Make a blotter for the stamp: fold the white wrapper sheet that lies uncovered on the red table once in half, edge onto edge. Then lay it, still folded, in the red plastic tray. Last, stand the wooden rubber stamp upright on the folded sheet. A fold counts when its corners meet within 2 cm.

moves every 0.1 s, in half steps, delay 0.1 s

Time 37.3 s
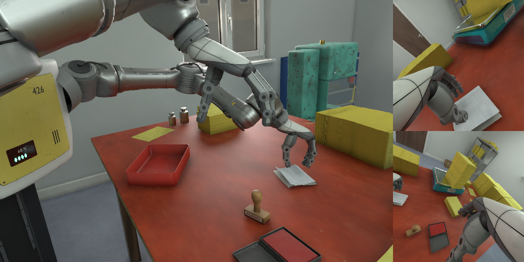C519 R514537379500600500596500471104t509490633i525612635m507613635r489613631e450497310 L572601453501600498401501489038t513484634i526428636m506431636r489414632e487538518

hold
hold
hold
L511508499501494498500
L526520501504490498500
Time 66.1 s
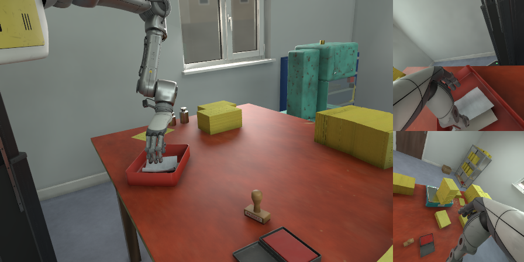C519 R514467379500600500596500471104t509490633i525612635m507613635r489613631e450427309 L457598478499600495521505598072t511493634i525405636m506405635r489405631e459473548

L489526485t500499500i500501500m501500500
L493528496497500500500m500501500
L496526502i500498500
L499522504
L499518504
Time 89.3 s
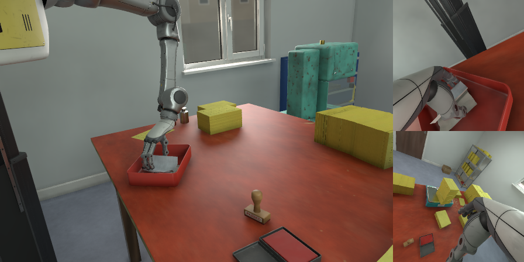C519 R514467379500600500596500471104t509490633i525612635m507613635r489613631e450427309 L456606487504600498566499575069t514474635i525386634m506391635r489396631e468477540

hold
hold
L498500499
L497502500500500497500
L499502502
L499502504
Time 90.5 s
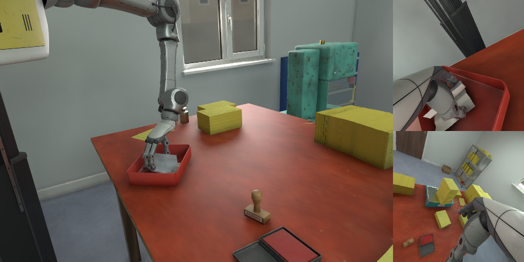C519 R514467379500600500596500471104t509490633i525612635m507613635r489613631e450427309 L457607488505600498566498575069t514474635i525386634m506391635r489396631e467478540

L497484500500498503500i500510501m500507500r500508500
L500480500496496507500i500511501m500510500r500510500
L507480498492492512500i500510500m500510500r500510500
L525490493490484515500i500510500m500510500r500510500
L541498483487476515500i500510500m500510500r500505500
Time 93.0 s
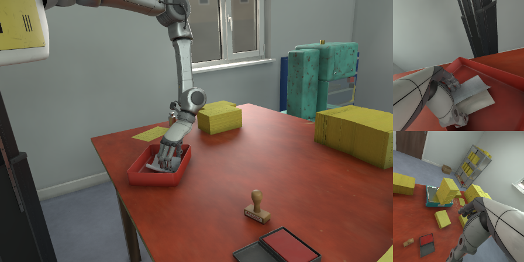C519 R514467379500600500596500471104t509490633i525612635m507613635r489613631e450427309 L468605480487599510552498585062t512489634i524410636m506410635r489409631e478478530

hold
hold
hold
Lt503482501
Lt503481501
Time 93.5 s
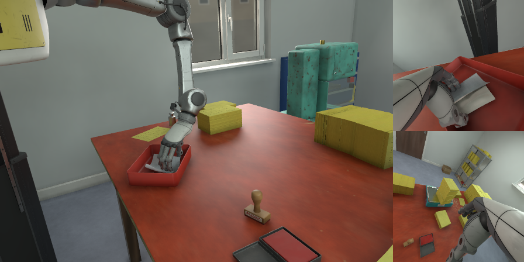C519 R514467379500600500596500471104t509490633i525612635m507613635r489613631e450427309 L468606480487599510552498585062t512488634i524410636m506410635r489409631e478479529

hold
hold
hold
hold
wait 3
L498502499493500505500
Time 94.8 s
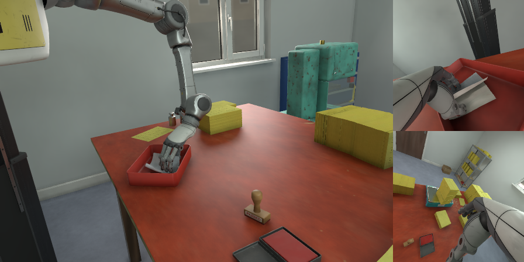C519 R514467379500600500596500471104t509490633i525612635m507613635r489613631e450427309 L469608481480598499552512585043t515469634i525410636m506410635r489409631e475484530

Lt500501500
Lt500501499
Li500494500m500491500r500492500
Lt500500499r500490500
Lt501498499
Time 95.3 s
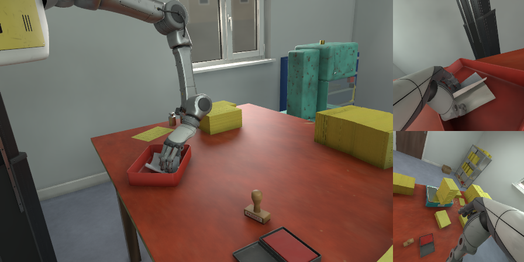C519 R514467379500600500596500471104t509490633i525612635m507613635r489613631e450427309 L469608481479598499552512585048t515469633i525406636m506404635r489404631e475485530

Lt501496499
Lt501494499
Lt501497500
Lt499503502
Lt499505502
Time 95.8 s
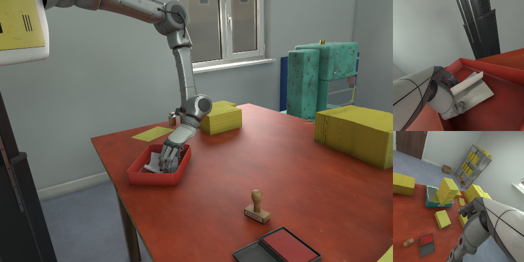C519 R514467379500600500596500471104t509490633i525612635m507613635r489613631e450427309 L469608480479598499552512585046t516464632i525404636m506401635r489399631e475485530

Lt499505502
Lt499506501
Lt499505500
hold
hold
L497502497507500501500
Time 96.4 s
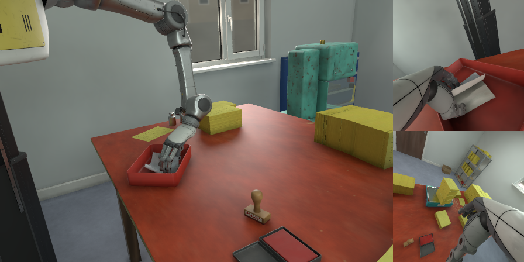C519 R514467379500600500596500471104t509490633i525612635m507613635r489613631e450427309 L469608480479598499552512585049t516468633i525404636m506401635r489399631e475485530

L498502496514500502500t499504500
L498502496514500499500
L497502497511500496500
L494502500502500489500
L493502502494500479500
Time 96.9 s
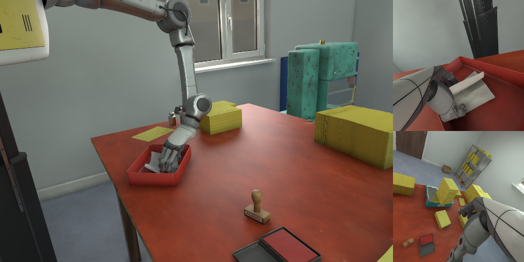C519 R514467379500600500596500471104t509490633i525612635m507613635r489613631e450427309 L469608480480598508552504585052t515471633i525404636m507401635r489399631e478483527

L492502503491500474500m500500501
L492502503490500475500m499500502
L496502502495500485500
Lm499500502
hold
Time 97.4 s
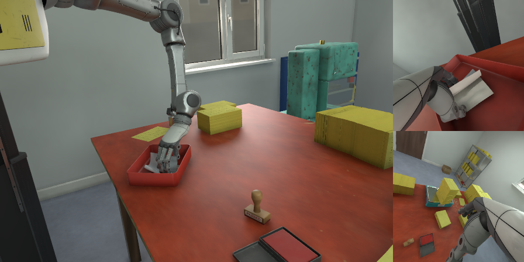C519 R514467379500600500596500471104t509490633i525612635m507613635r489613631e450427309 L468608480497600500552501585053t515472633i524404636m506401636r489399631e470483536

hold
Lm500498500
L499502502t497517501i500505500m500508499r500510500
L497494500t497520501i500503500m500507499r500507500
L497482500501500498500m500507499
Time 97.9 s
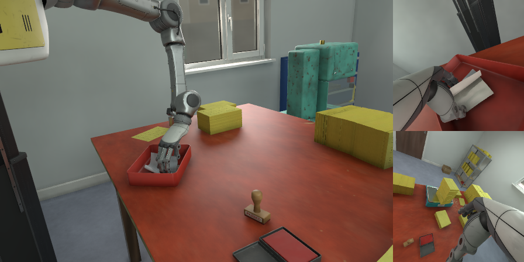C519 R514467379500600500596500471104t509490633i525612635m507613635r489613631e450427309 L468608480497600500553501585056t514476633i524405636m507402636r489401631e470483536

L496470502500498497500m500502500
L493464508498498496500m500499500
L486458517498496496500m500498500
L480458523498496499500m500498500
L486474517
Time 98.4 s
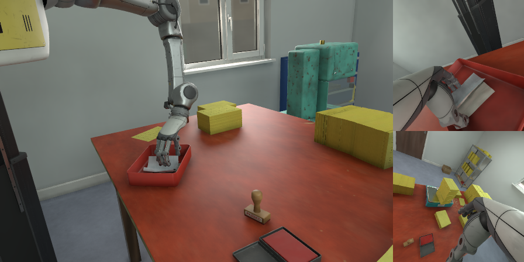C519 R514467379500600500596500471104t509490633i525612635m507613635r489613631e450427309 L467601482500600500551500586068t512492634i524407636m506407635r489406631e467476541

hold
hold
hold
L476494509506492500500t500498500i500501500m500502500r500502500
L454492519510484501500t501495500i500504500m500505500r500506500
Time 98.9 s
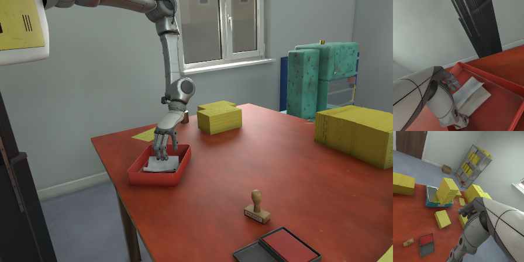C519 R515468379500600500596500471104t509490633i525612635m507613635r489613631e450427309 L465598484500600499550501586069t512492634i524407636m506406635r489406631e465473543

L452498522510482501500t501492500i500508500m500508500r500509500
L463508521510482501500t502490500i501510500m500510500r500510500
L478518516508486499500t502489500i501511500m500511500r500510500
L494524510507492501500t502490500i500511500m500511500r500510500
L501524508t501493500i500505500m500505500r500504500
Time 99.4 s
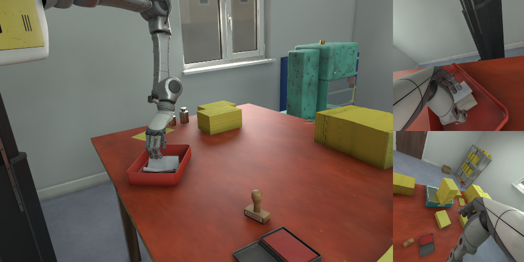C519 R514467379500600500596500471104t509490633i525612635m507613635r489613631e450427309 L456599490499600507538494592049t513482634i525417636m506417635r489416631e460472548

L500522506503500500500t500498500i500504500m500504500r500504500
L499520504t500501500i500501500m500501500
L497518503501500498500t500495499i499505499m500502500r500506500
L497516503t500499500i500501500r500501500
L498514499t500499500i500502500r500501500
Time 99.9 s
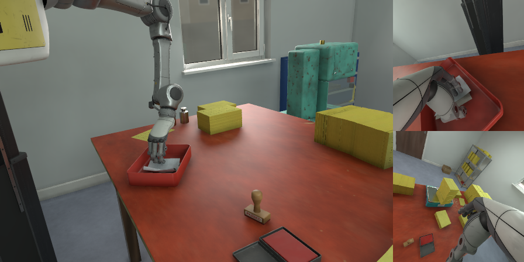C519 R514467379500600500596500471104t509490633i525612635m507613635r489613631e450427309 L457606492498599511536491593032t515474634i525426635m506426635r489426631e460477547

Li500498500r500498500
Lm500499500
hold
L497500500
L497494500t500502500i500497500m500497500r500497500
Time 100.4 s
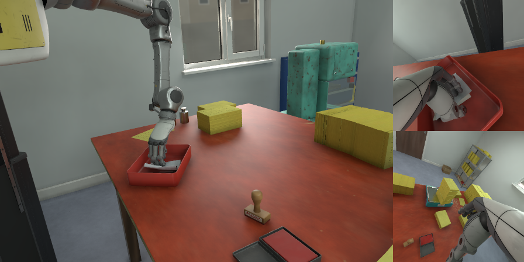C519 R514467379500600500596500471104t509490633i525612635m507613635r489613631e450427309 L457608492498599511536491593031t515473634i525426635m506426635r489426631e460479546

L497468500t499506500i500494500m500492500r500494500
L498438499t499509500i500491500m500490500r500491500
L500414497500498500500t498510500i500490500m500490500r500490500
L502404494t498510500i500490500m500491500r500489500
L509400484497496500500t499508500i500492500m500493500r500492500
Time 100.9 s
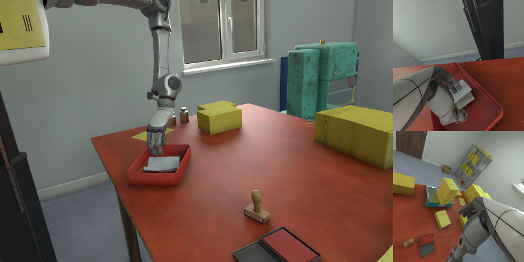C519 R514467379500600500596500471104t509490633i525612635m507613635r489613631e450427309 L457594492499599511535490593053t513483634i525415635m506414635r489414631e460468548

L519404472497494500500
L534418455497494500500e512444489
L548436439497494500500e523468483
L559458427497494500500e538494472
L563476422497494500500e551508460
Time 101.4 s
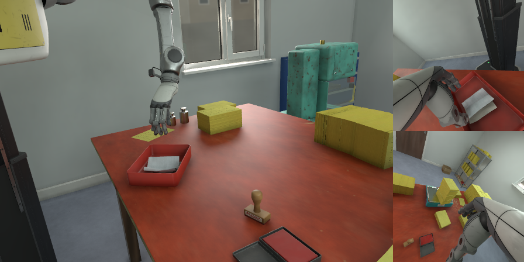C519 R514467379500600500596500471104t509490633i525612635m507613635r489613631e450427309 L466572481499600508529492595064t512489634i525409635m506409635r489408631e461451547

L565488419497494500500e559514451
L564494418497494500500e559518448
L562498416496494499500
L564498418496494499500
L564498418497492497500
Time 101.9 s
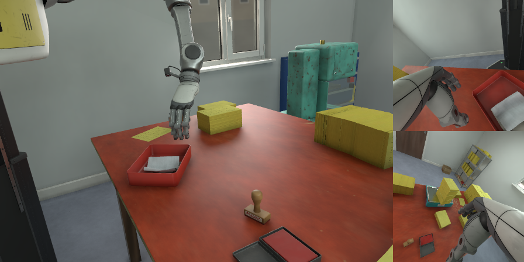C519 R514467379500600500596500471104t509490633i525612635m507613635r489613631e450427309 L484570459498600505524495597064t512489634i525409635m506409635r489408631e476454535

L564496418497492497500
L564496418495494496500
L564498418495494496500
L563498419497494497500
L563498419497494497500
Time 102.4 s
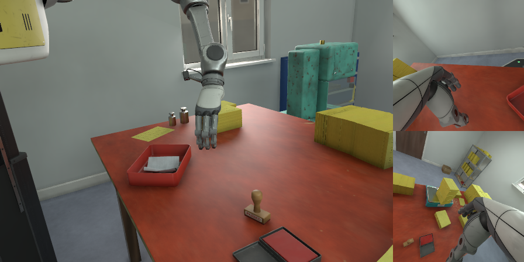C519 R514467379500600500596500471104t509490633i525612635m507613635r489613631e450427309 L503570436499600502518498598064t512489634i525408635m506409635r489408631e488458518

L565498419497494497500
L565498419497494497500
L563506419497496497500
L560516422497496497500
L552530431
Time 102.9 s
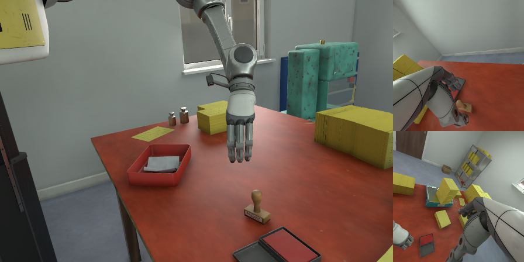C519 R514467379500600500596500471104t509490633i525612635m507613635r489613631e450427309 L521572414499600500513500599064t512489634i525408635m506409635r489408631e497464499

L542544446
L526550467
L510550485
L500530497
hold
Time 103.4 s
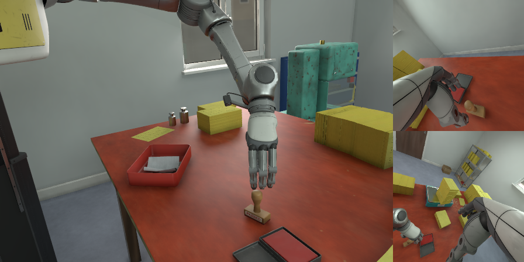C519 R514468379500600500596500471104t509490633i525612635m507613635r489613631e450427309 L529584404499600500513501599064t512489634i525408635m506409635r489408631e498478484

hold
L496500502
hold
hold
L500518497t501495500i500504500m500503500r500504500
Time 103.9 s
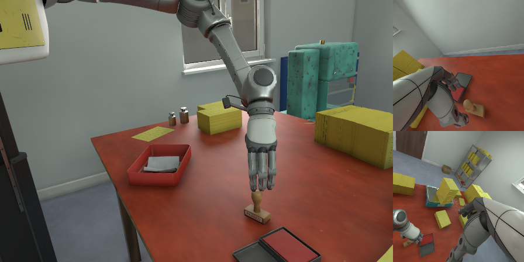C519 R514467379500600500596500471104t509490633i525612635m507613635r489613631e450427309 L529584404500600499512501599064t512489634i525408635m506409635r489408631e498479484

L501540496t501494500i500505500m500505500r500505500
L501554496t501494500i500505500m500505500r500505500
L500558497t501496500i500505500m500505500r500505500
L498550499t501496500i500505500m500505500r500505500
L497538500t500499500i500501500m500501500
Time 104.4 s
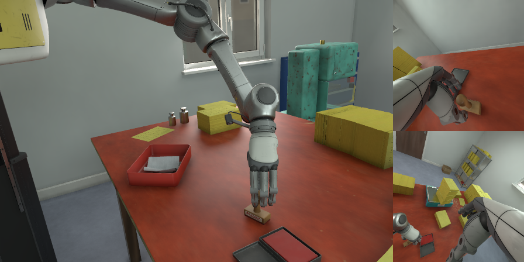C519 R514467379500600500596500471104t509490633i525612635m507613635r489613631e450427309 L530597403499600499513501599051t513482634i525416635m506415635r489415631e495489480

L497520500t500494500i500503500m500501500
Lt500499500i500501500m500501500
Lt500497500i500503500m500502500
Lt500502500i501500500
Lt500499500i500501500r500501500
Lt501496500i500504500m500504500r500505500
Li500505500
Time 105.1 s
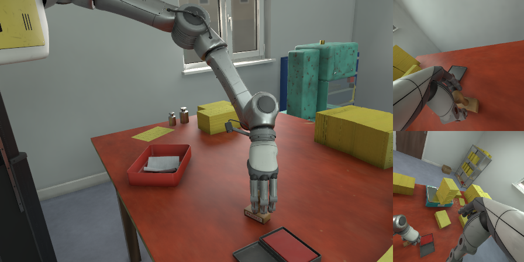C519 R514467379500600500596500471104t509490633i525612635m507613635r489613631e450427309 L530601403500600499512501599044t514479634i525419635m506418635r489418631e493495478

Lt501496500i500505500m500505500r500505500
Lt501497500i500505500m500504500r500505500
Lt500497500i500505500m500504500r500505500
Lt501497500i500505500m500504500r500505500
Lt501497500i500505500m500504500r500505500
